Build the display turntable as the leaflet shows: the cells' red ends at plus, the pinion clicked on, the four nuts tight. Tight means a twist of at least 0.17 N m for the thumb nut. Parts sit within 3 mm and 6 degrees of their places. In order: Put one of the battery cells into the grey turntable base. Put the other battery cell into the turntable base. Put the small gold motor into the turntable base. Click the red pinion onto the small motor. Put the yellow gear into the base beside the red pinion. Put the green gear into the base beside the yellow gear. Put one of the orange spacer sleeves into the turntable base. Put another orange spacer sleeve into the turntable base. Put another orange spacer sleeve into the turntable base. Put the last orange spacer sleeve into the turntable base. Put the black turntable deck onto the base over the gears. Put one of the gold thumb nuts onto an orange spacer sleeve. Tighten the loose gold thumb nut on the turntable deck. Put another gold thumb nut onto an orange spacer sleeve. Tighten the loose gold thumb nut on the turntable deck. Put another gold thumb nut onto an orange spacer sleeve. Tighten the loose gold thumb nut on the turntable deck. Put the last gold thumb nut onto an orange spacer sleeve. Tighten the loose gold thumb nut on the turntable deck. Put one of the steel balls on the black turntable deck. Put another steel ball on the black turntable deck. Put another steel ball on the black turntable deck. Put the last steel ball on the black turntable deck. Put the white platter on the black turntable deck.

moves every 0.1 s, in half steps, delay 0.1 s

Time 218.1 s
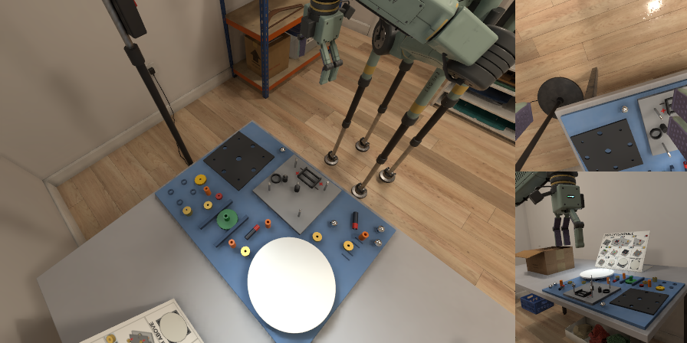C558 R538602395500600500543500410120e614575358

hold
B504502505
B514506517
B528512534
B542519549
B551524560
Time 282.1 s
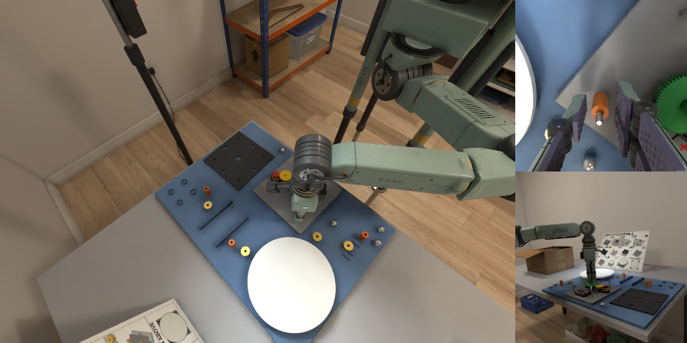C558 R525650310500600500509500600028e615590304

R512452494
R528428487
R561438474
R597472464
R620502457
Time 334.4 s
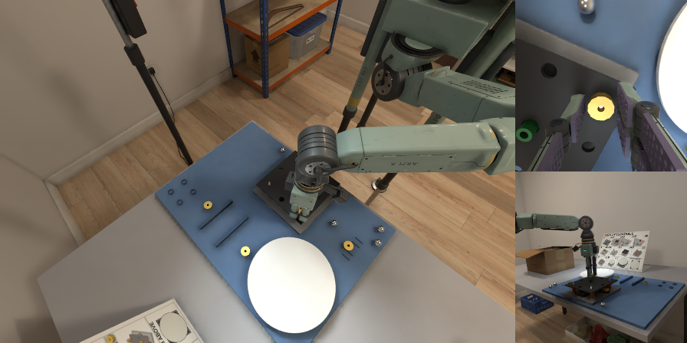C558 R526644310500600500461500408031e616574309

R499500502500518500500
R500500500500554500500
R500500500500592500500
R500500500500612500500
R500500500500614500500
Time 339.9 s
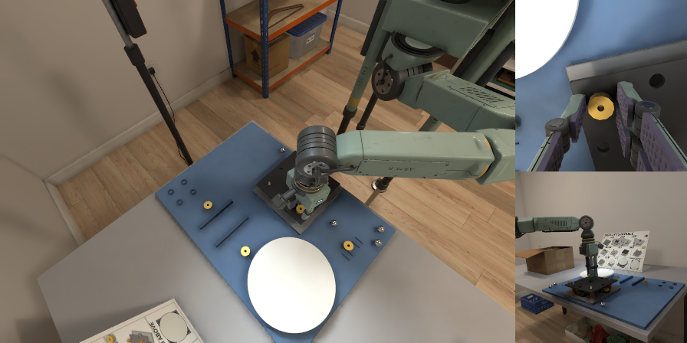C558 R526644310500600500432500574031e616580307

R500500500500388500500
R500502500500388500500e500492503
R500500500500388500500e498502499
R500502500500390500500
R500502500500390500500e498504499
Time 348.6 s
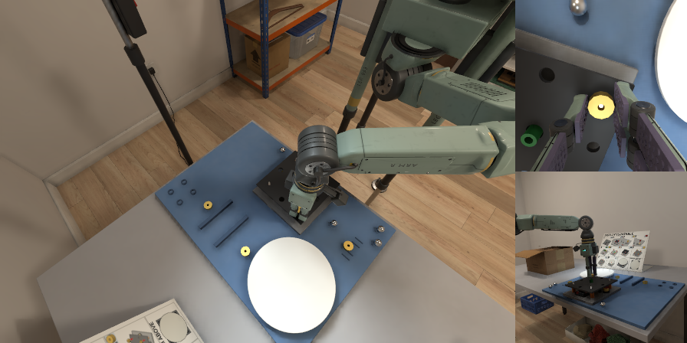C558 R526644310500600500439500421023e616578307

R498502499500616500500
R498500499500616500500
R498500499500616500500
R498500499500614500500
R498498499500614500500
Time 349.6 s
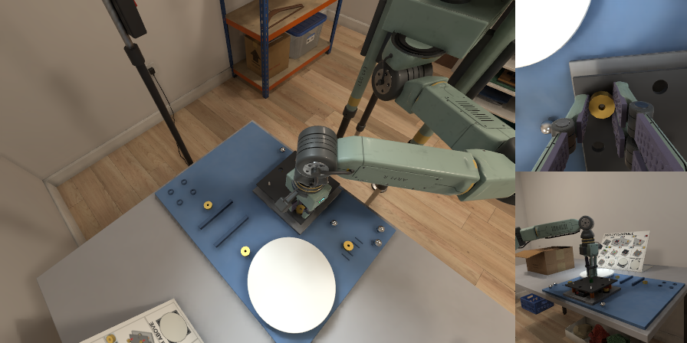C558 R526644310501600500456500590023e615595303

R499498502500616503500
R499498502502616501500e502494501
R497498500500616500500
R499500502500618500500
R499500502500616500500
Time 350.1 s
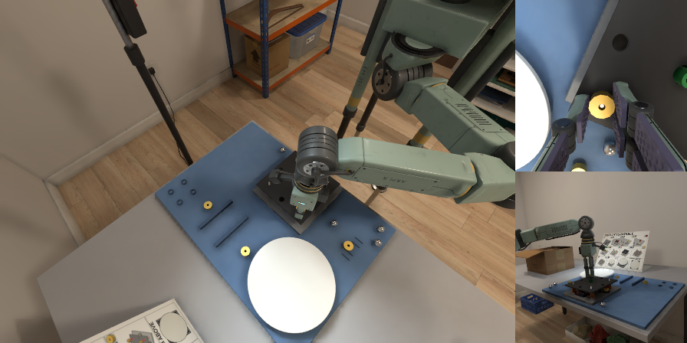C558 R526644309500600500554500584023e615597302

R500500500500616500500e502494501
R500500500500616500500e503486502
R503500500500614500500
R503500500500616500500
R503500500500614500500e503490502
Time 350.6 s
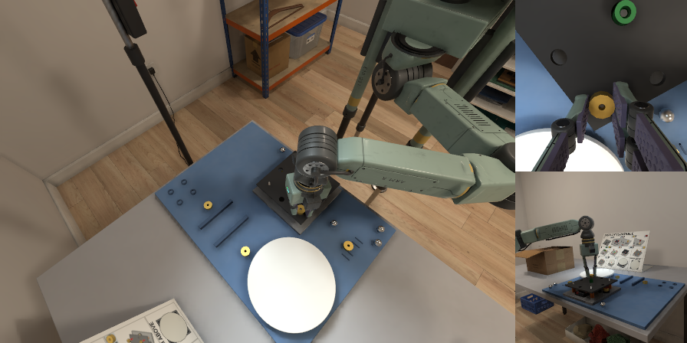C558 R526644310500600500600500498023e615598302

R501500498500616500500
R501500498500614500500
R501500498500616500500
R501500498500618500500
R502500497500606500500
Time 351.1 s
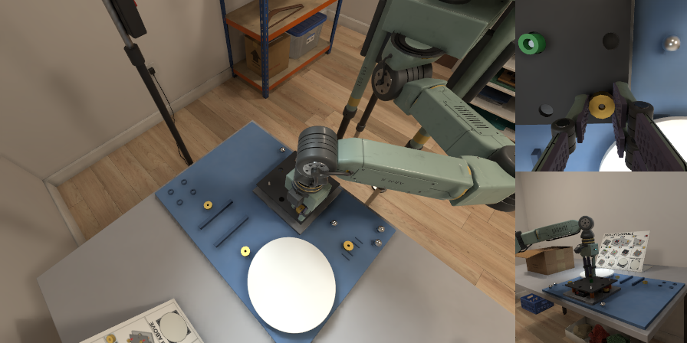C558 R526644310500600500551500414023e614600302

R501500496499570502500
R501500496499530502500
hold
hold
R500500497498476499514
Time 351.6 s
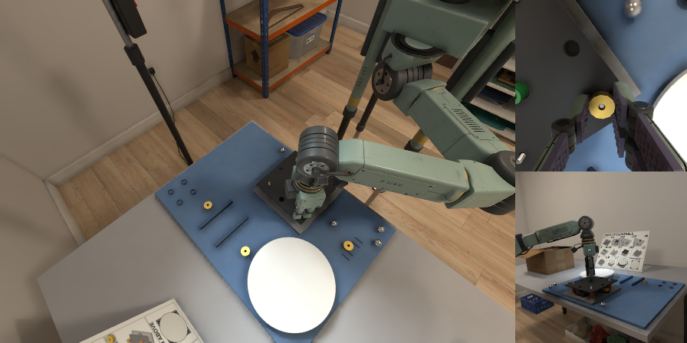C558 R526644310500600500511500401023e614601302

R500500497498450499508
R498500499500422500500
R500500500500402500500
R500498500500388500500
R500500500500388500500
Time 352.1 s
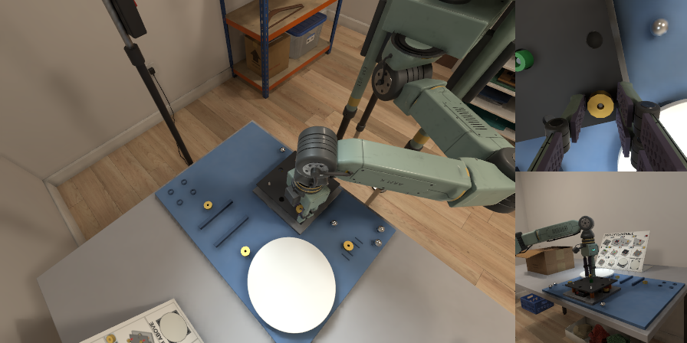C558 R526644309500600500564500424031e615597302

R500500500500388500500
R500500500500388500500
R500500500500390500500
R500500500499390502500
R502500501500388500500
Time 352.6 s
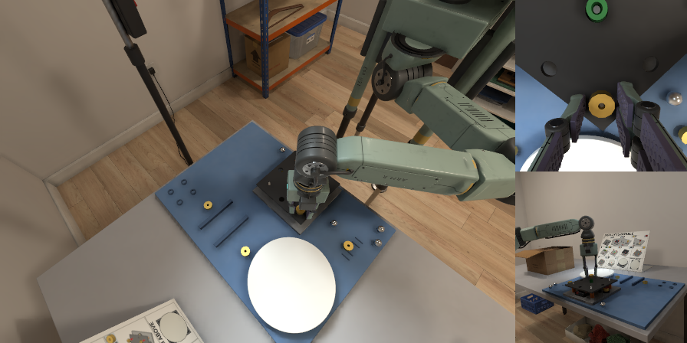C558 R526644309500600500599500511031e616591304

R499498502500388500500
R500500500500388500500
R500500500499390502500
R500500500499388502500
R500500500500386500500
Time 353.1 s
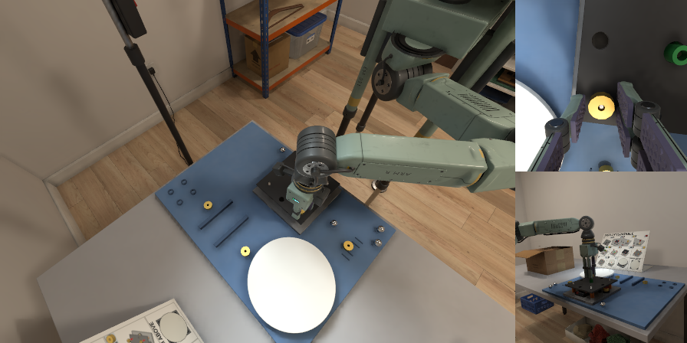C558 R526644310500600499545500589031e616583306

R500500500502388501500e502480507
R501498498502388501500e503494502
R501500498500388500500
R501500498500390500500e499496502
R502498501500388500500e501506498
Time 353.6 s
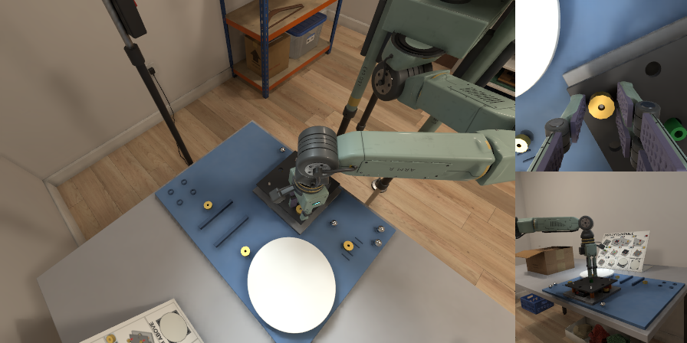C558 R526644309500600500450500587031e616579307

R502498501500388500500e501506498
R499500502500388500500e500508497
R497500500500388500500
R497502500500390500500e498490503
R500500500500390500500e498504499
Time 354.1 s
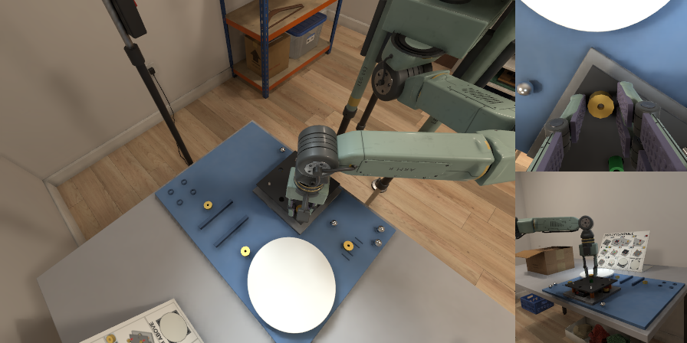C558 R526644310500600500400500506031e616579307

R500500500500388500500
R501500498500396500500
R501500498500432500500
R500500500500472500500
R500500500
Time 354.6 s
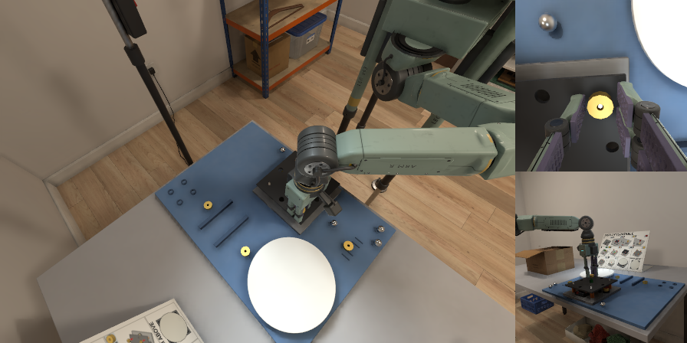C558 R526644310500600500425500433031e616577308

hold
R500500500500502500479
R500500500500506500500
R500500500500516500500e502514494
R498500499500554500500
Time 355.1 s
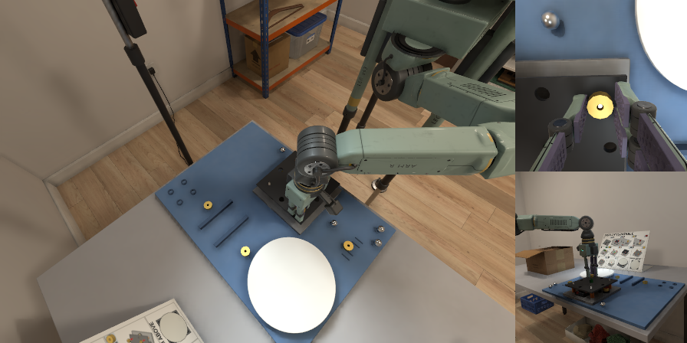C558 R526644310500600500424500435023e616578308

R498500499500592500500
R498498499500616500500
R498498499502618501500
R500498500502620501500
R500498500502618501500
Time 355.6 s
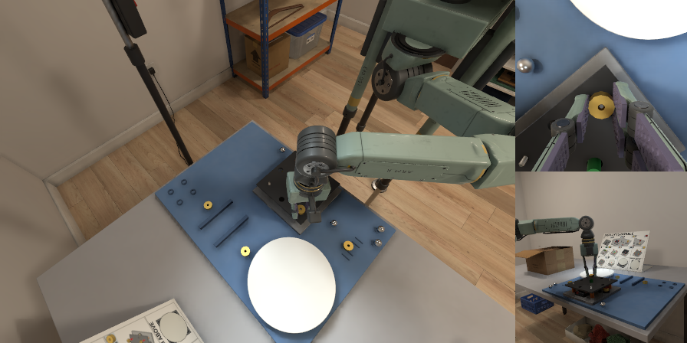C558 R526644310500600500401500514023e616586305

R500498500499618502500
R499498502499618502500
R499498502502616501500e496536492
R499498502500618500500
R499498502500618500500
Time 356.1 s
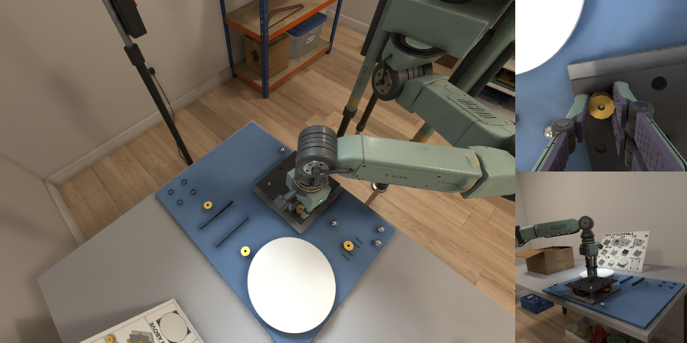C558 R526644310500600500462500593023e615594303

R499498502500618500500
R499498502500616500500
R499498502500616500500e502494501
R500498500500618500500
R500498500500618500500
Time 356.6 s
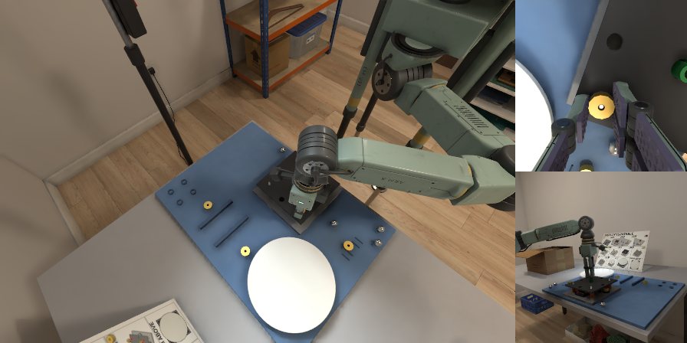C558 R526644310500600499561500580023e615596303

R500498500501620498500e497510498
R500498497500618500500e500484503
R500498497500620500500
R500498500500620500500
R500498500500622500500e498506499
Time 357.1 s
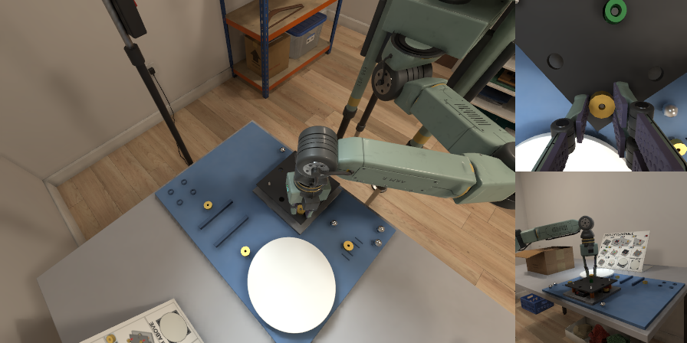C558 R526644310500600500599500488023e615597302

R498500499500620500500e503484502
R500500500499620502500
R500500500498610499500
R500500500500572500500
R498502499500530500500
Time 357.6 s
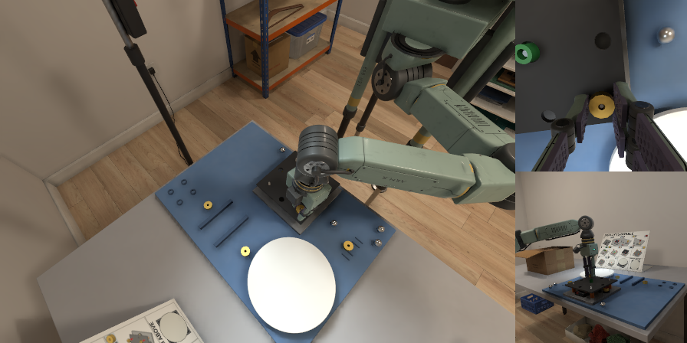C558 R526644310500600500544500410023e615598302

hold
hold
R497502500500530500500
R497500500500556500500
R499500502500546500500
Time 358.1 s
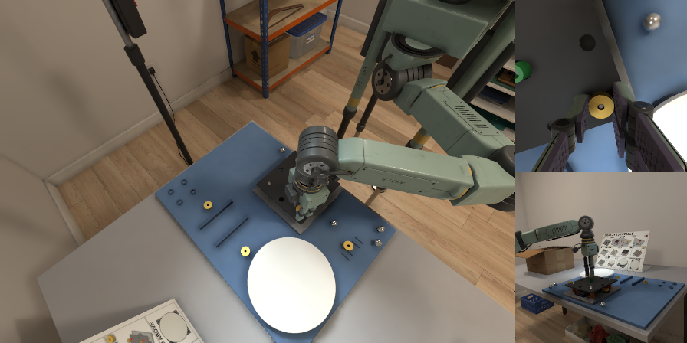C558 R526644310500600500526500403023e614599302

R500500500499518502500
hold
R500500500500502500500
hold
hold
R500500500500500500515
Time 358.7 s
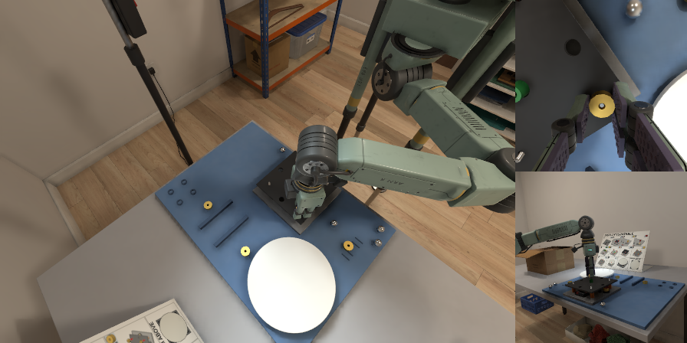C558 R526644310500600500512500401022e614599302

R500500500500500500512
hold
hold
hold
hold
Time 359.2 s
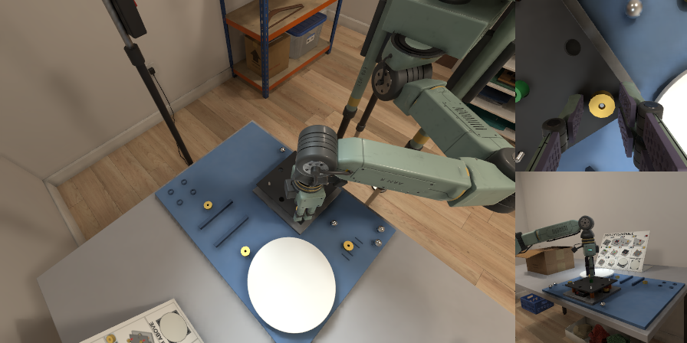C558 R526644310500600500512500401035e614599302

R500498500
R500484500500498500500
R505468497500492500500
R525462484500468500500
R549464467500444500500
R573484446500422500500e577454528
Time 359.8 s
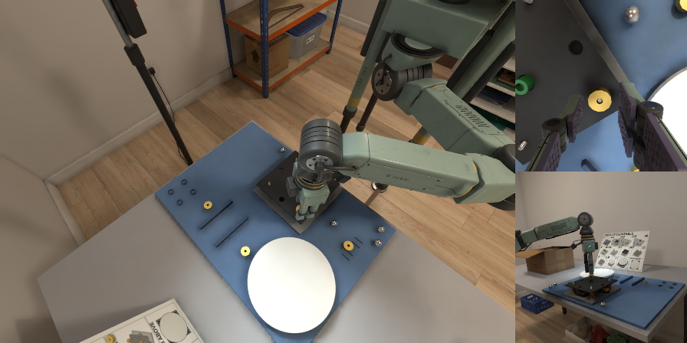C558 R529638308500600500527500404035e619595304

R589508430500412500500e591456536
R602524423500406500500e596476540
R599534430502408501500e585500537
R574552449500416500500e564512528
R549568467500426500500
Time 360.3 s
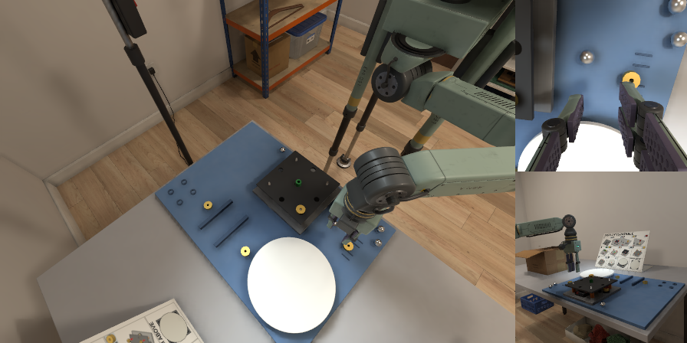C558 R552642291499600500587501451035e641591313

R520560488500452500500
R507538498498472499500
R502518501
hold
R498502499500500500500
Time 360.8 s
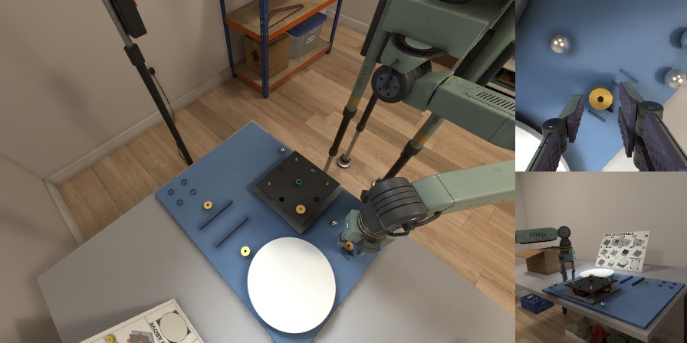C558 R557653288500600500598500481035e643594313

hold
hold
R500506503
R500512503
R500518503
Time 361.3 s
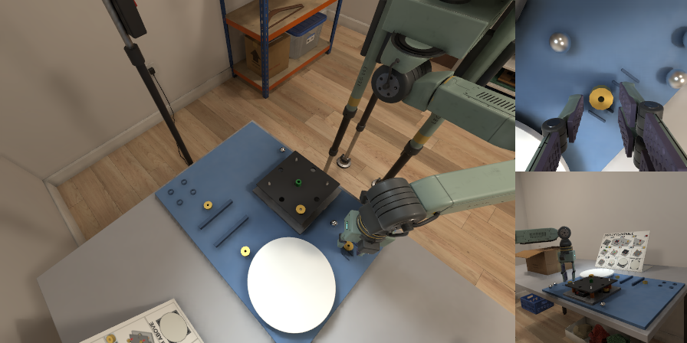C558 R556654288500600500598500481035e643594313

R500516503
R500510500
R500504500
hold
hold
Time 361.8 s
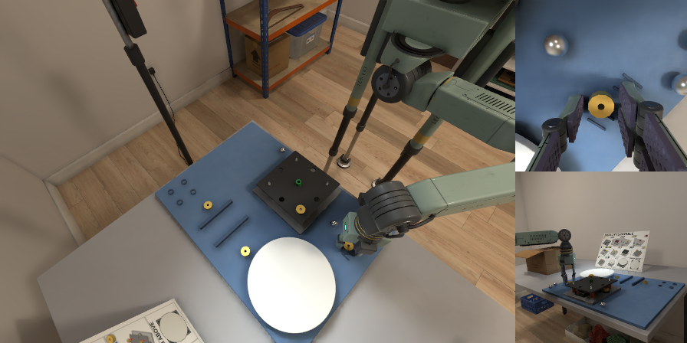C558 R556656289500600500598500481035e644596313

hold
R500500500500500500481
hold
hold
hold
hold
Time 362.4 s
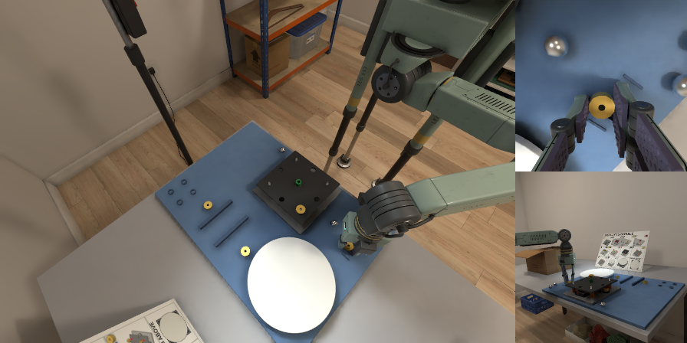C558 R556656289500600500598500481023e644596313

hold
R500494500500496500500
R498484499500490500500
R498472499500470500500
R498466503500444500500
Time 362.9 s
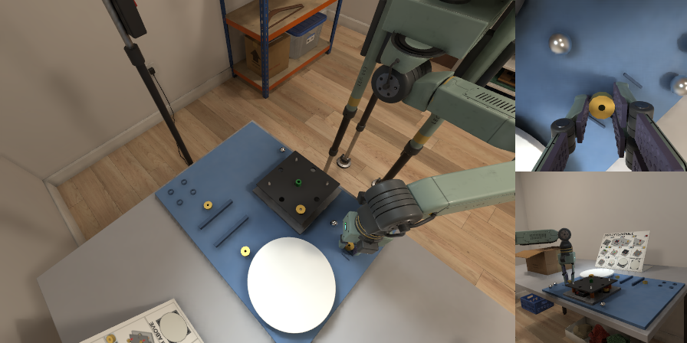C558 R556654289500600500599500490023e643594313

R499460507500422500500
R500458510500412500500
R499458514502410501500
R495460519502408501500
R495464526500406500500
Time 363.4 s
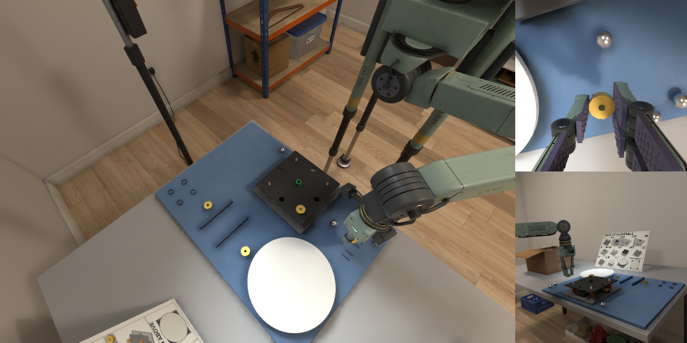C558 R556643292500600500579500561023e643583316

R494472531501410498500e497468510
R493478535500410500500e499488504
R493482538502408501500e500500500
R493486541502406501500e503504500
R492492542500408500500e498490503
